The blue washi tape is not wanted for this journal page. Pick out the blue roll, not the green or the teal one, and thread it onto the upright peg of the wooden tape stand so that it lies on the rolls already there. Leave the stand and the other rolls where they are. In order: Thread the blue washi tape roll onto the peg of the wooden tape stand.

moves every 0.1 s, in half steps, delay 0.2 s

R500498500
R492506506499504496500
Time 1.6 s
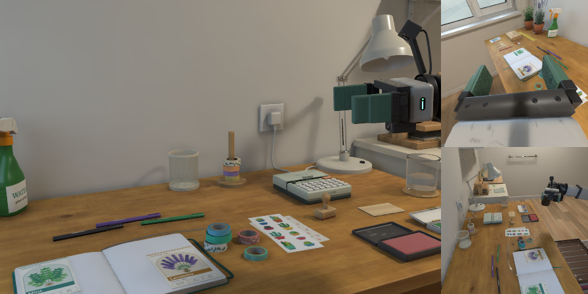C512 R547524419400507499499497600094e601524397

R478518516495510490497
R465530527491516483500
R455540537490520478496
R452546540489522476500
R450548539487522473495
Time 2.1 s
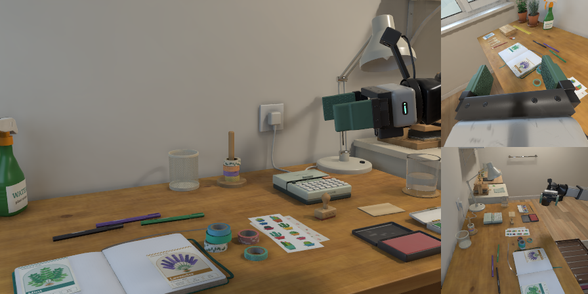C512 R540530424402518509509502600087e594525397

R452548540487524473500
R452550540487524473495
R452550540487524473500
R453550538489524474494
R455550539489524474500
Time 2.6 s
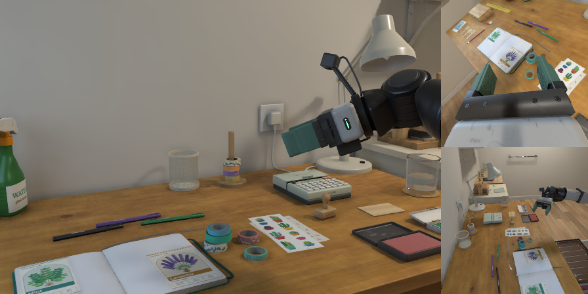C512 R527544435414544525532508595077e578526401

R457550537487522473495
R457550537487522473500
R459552538487524473497
R460556536487524473500
R462558535487524473500
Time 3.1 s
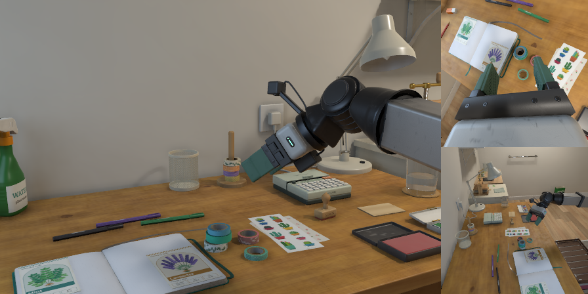C512 R516557444432564535551508586063e562528405

R465556533489522474500
R470552531489520476500
R478546525489518480500
R486534519492514485503
R491520510497508491500
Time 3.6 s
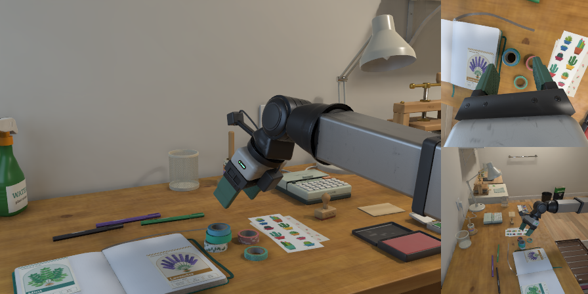C512 R506573454459583538570502571063e539535414

hold
R500500500500500500495
hold
hold
hold
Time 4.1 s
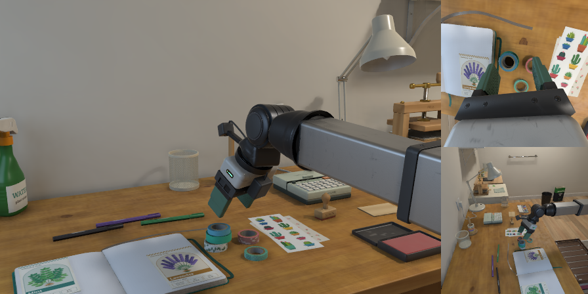C512 R505576455463585538572500569061e535536415

hold
hold
R502496501
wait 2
R498498501
R490506497
R481514494500500500496
R476524497
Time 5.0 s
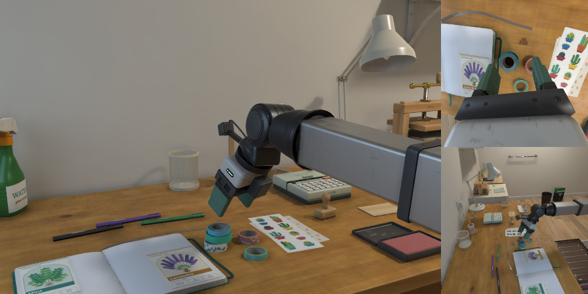C512 R504576455463585538572500569061e535537415

R476532503501500498492
R481532509
R484526510
R489516507
R494510505
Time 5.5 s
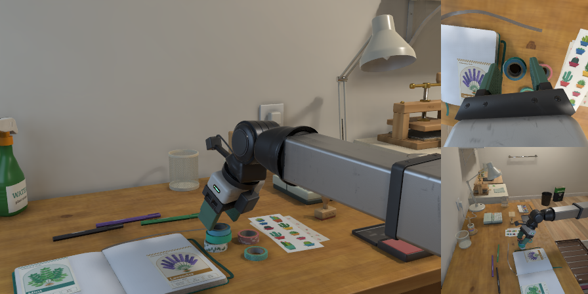C512 R499584456464585539572499569053e529543416

hold
hold
R502498501500500500490
hold
R500500500
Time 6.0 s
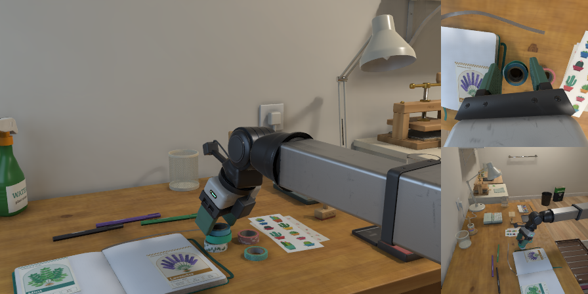C512 R498585456464585539572499569044e528545417

hold
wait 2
R499488502499500502500
R499478502
R501464504
R502452507
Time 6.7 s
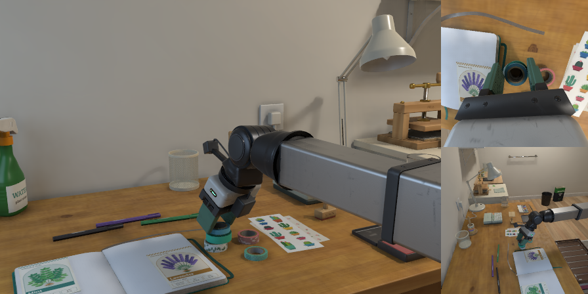C512 R498584456463585538572500569044e529543417

R502444513
R502446520
R502458521
R501472517
R501486511
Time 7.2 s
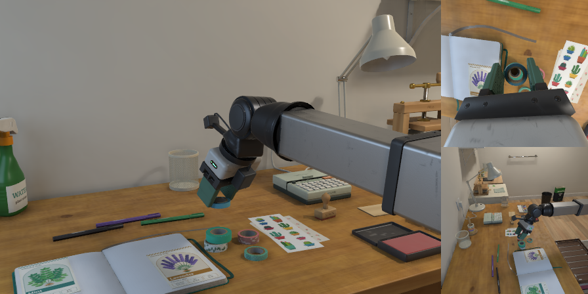C512 R498572459463585538572500569044e529534420

hold
hold
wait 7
R503482518
R507466538500502500500
R509454559499504502500
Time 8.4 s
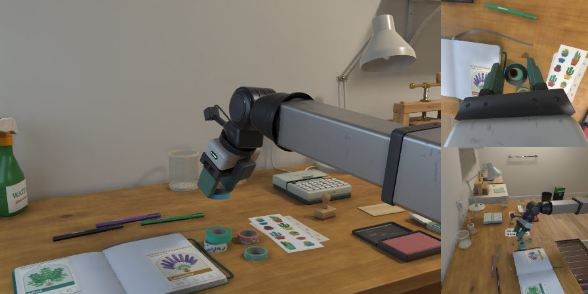C512 R498569461463585538572500569044e529529423

R511450574499506502500
R513452588500506500500
R515456596502506501500
R516462599502506501500
R514468600502506501500
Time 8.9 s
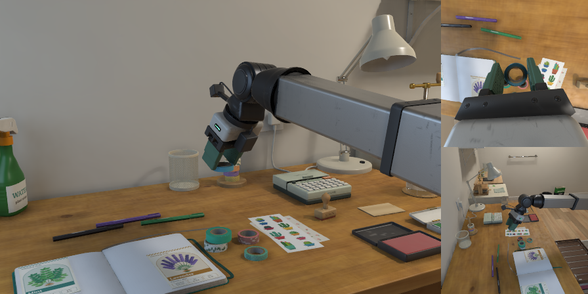C512 R501557480464585540575501566044e530518442

R515476603502506501500
R517480603
R515484601502504501500
R517488603502506501500
R516492605502506501500
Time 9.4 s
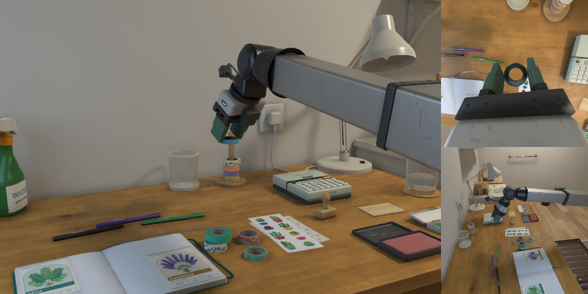C512 R504551505466584542578500563044e531514463

R516494605500506500500
R517496603499506502500
R515500601501506502500
R514502592502506501500
R511504581
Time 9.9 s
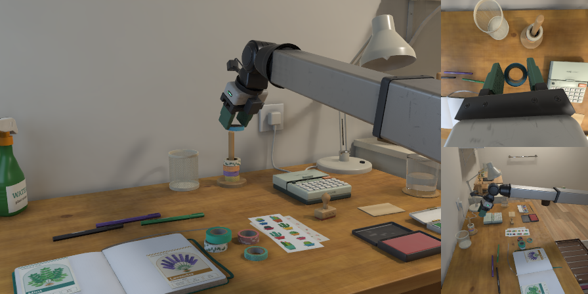C512 R509549533467583544581501558044e534512489

R509502559502504501500
R505502539
R503500518
hold
hold
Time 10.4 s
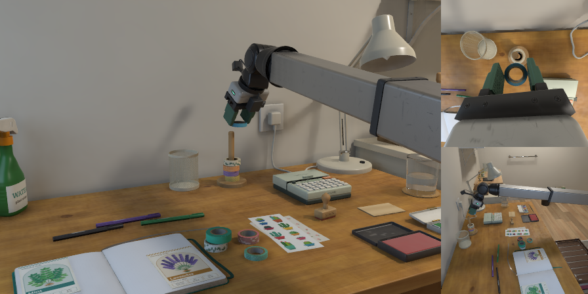C512 R511550552469583547583501555044e535513507

R500498500
hold
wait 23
R490498512
R480500525
R476506530
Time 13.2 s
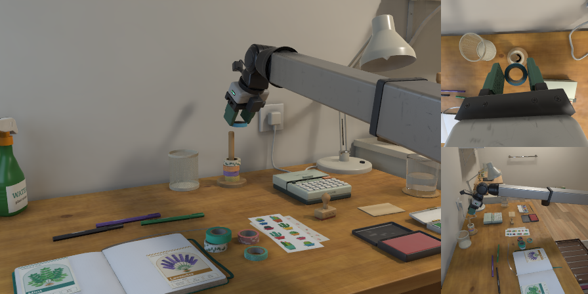C512 R511551553469583547583501555044e535513507

R479514527502500501500
R487524517
R496530507
R500536500502500501500
R501540498504500501500
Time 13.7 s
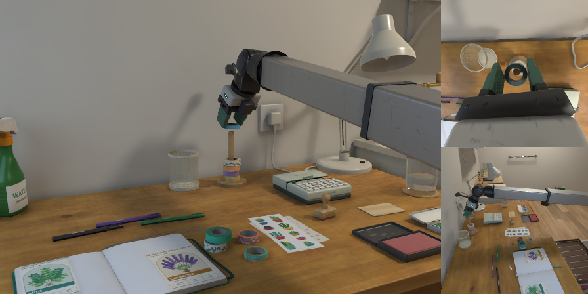C512 R506554559468582547583500555044e530517513

R501544498509500505500
R501548498512500508500
R501550498510500507500
R500544500508500507500
R502532501
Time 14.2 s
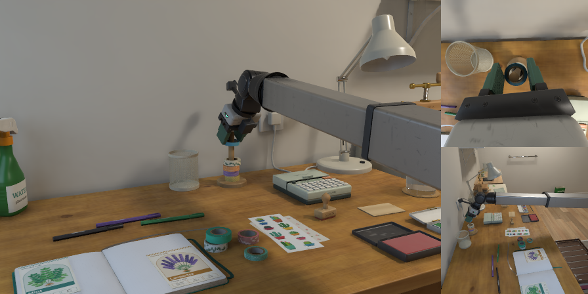C512 R506567559465578553583500555044e532532510

R502522501
R500508500
hold
hold
R500498500
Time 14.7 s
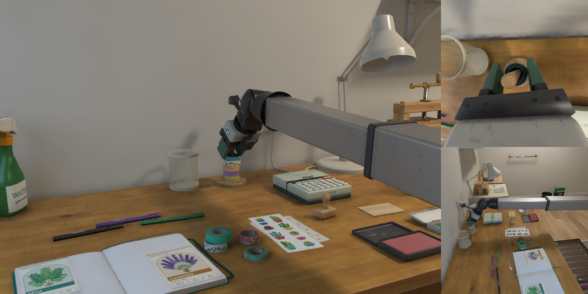C512 R506574559464575555583500555044e533538509

hold
R500498500500500500505
hold
hold
hold
R500498500500500500521
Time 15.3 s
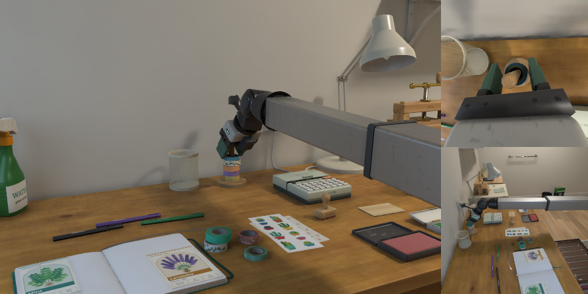C512 R506574559464575555583500555049e533538509

hold
hold
hold
R503494497
R507484490
R512470481498500499500
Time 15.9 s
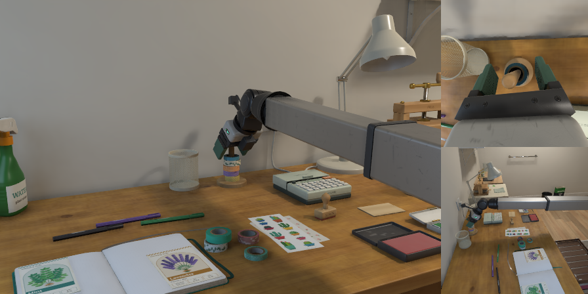C512 R506574559464575555583500555070e533538509

R519456470495500496500
R526444462494500494500
R530434457490500493500
R530428457488500492500
R527430460490500493500
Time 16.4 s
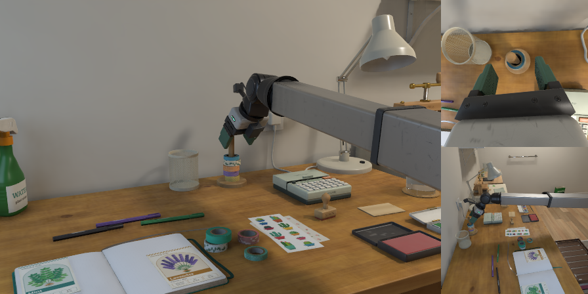C512 R511564552466578552583500555070e536529504

R523438465491500495500
R516452474495500496500
R511468485
R504484493
R502496499
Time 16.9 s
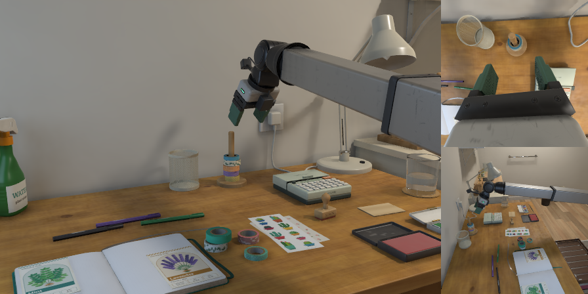C512 R517547542470584546583500555070e540510497

hold
hold
R500498500
hold
hold
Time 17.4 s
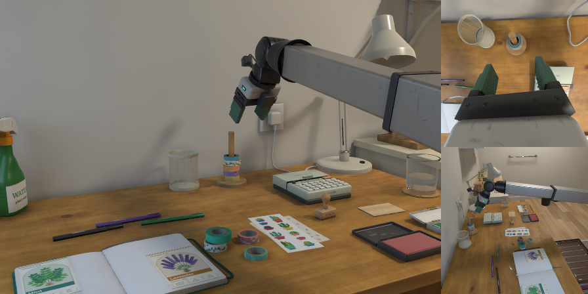C512 R518547542470584546583500555070e540510497

hold
hold
hold
hold
hold
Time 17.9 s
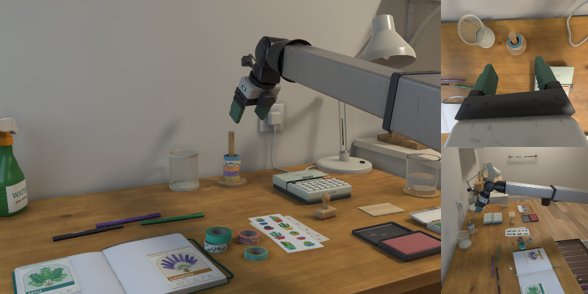C512 R518547542470584546583500555070e540510497

done
